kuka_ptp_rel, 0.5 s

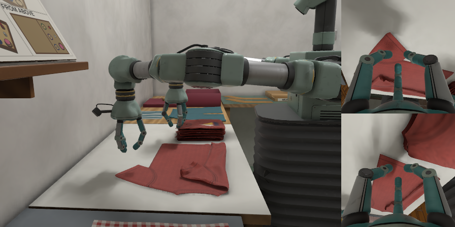R joints 100 21 -99 86 -112 102 35, 540 -84 90, 0 0 -100, -100 4 0, 30, tips 0 -23 147, 20 12 146, -20 12 146. L joints 99 27 -102 60 -112 104 -40, 635 234 89, 0 0 -100, 78 -63 0, 30, tips 0 23 147, 20 -12 146, -20 -11 146. Torso joints 249. Base. Camera 305 1071 368, 22 -96 -20, -98 -22 -2

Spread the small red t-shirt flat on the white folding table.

R: PTP_REL {A1 -1.40, A2 -4.44, A3 -1.91, A4 -9.86, A5 1.40, A6 -1.96, A7 -15.84}
R: GRIP(30.0)
L: PTP_REL {A1 -2.51, A2 -0.93, A3 -0.67, A4 -6.64, A5 0.80, A6 -2.21, A7 -8.45}
L: GRIP(30.2)
